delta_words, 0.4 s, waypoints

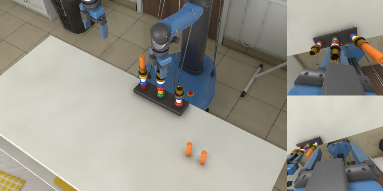R -234 891 1066, 0 100 0, -74 0 67, 94. L 30 1036 949, 1 100 1, -51 0 86, 29. Camera 1217, -3 78 62, 100 4 0

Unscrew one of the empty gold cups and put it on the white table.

R right 0 L up 1 ccw 36 tipright 1 close 5
